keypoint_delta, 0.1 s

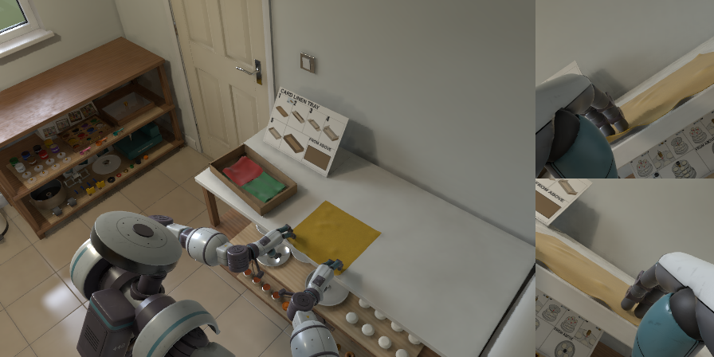R 155 1505 944, 37 81 46, 51 -59 62, 77, tips 21 9 153, 30 107 155, 6 107 154. L -16 1505 1106, 44 81 40, -59 59 -55, 78, tips 22 -9 153, 30 -107 154, 6 -108 155. Base. Camera 2293, -4 71 71, 100 6 0

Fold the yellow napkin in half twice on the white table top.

R496501495500497502496503496t500500500i500499500m500497500 L496501495501497501496503497t500500500i500501499m499502500 B500500500
